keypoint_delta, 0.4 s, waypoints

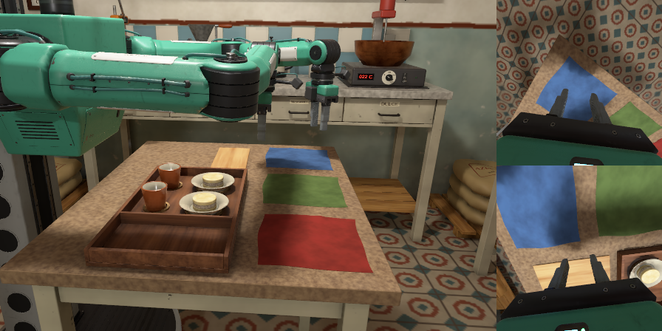R 40 277 1036, -1 100 0, -4 0 -100, 42. L 215 272 1135, 0 100 0, 37 0 -93, 43. Base. Camera 373, 0 34 94, 100 -1 0

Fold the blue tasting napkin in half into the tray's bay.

R538515584504501493497500502 L507522469471501491532501509 B500500500
